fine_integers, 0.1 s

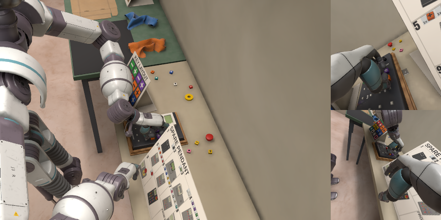R 309 -293 877, 4 5 -100, 58 81 6, 70, tips 21 13 153, 30 103 155, 6 104 155. L 490 -41 830, 18 2 -98, -98 -10 -18, 9, tips 23 -38 130, 26 -80 135, 9 -55 92. Base. Camera 275 -1005 2094, 17 65 -74, 97 -24 1
30863,-29302,87675,9483,29730,921,6990,2128,1312,15329,2983,10328,15494,585,10356,15450,49048,-4065,82976,-22290,20156,-1814,884,2292,-3819,13042,2587,-8032,13546,893,-5455,9240,0,0,0

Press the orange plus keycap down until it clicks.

30986,-29320,87695,9483,29731,925,6990,2141,1281,15331,2979,10346,15495,585,10396,15452,49261,-3951,82683,-22241,20054,-1841,1240,2458,-3501,13425,2650,-8011,13547,893,-5470,9204,1,-2,-1
